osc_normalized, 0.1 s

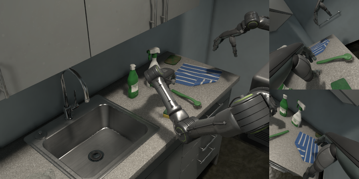R 527 -485 1164, 0 0 -100, 100 0 0, 114, tips 18 -13 147, 25 124 148, 5 125 149, -15 125 145, -33 123 122. L 656 -112 1049, 2 -34 -94, -24 91 -33, 40, tips 18 -27 148, 25 -85 149, 5 -85 149, -15 -85 145, -33 -88 130. Camera -124 1068 1963, 56 -62 -55, -75 -66 -2

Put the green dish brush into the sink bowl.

[0.000, 0.000, 0.000, 0.000, 0.000, 0.000, -1.00, 0.000, 0.000, 0.000, 0.000, 0.000, 0.000, 0.000, 0.000, 0.000, 0.000, 0.000, 0.000, 0.000, 0.000, 0.000, -0.020, -0.065, -0.026, -0.021, -0.002, -0.109, 0.30, 0.000, 0.000, 0.000, 0.000, 0.000, 0.000, 0.000, 0.000, 0.000, 0.000, 0.000, 0.000, 0.000, 0.000, 0.000]
